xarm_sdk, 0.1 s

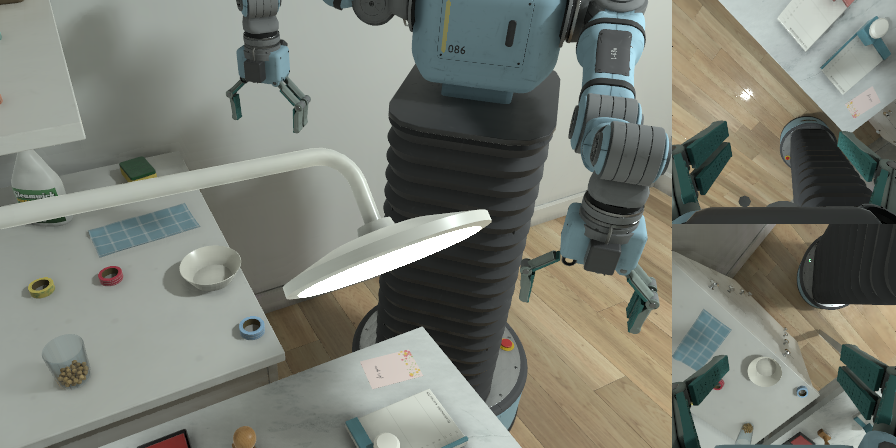R 265 -359 1022, 0 0 -100, 0 100 0, 120. L 552 212 980, 0 0 -100, 0 -100 0, 120. Camera 1160 95 1507, -76 -27 -59, -33 94 0
right.set_servo_cartesian([264.7, -359.5, 1021.7, 179.9, 0.0, -180.0])
right.set_gripper_position(850)
left.set_servo_cartesian([552.4, 212.1, 980.5, -180.0, 0.0, 0.0])
left.set_gripper_position(850)

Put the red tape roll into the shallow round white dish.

right.set_servo_cartesian([264.9, -359.6, 995.5, 180.0, 0.0, -180.0])
left.set_servo_cartesian([552.6, 212.0, 954.3, -180.0, 0.0, 0.0])
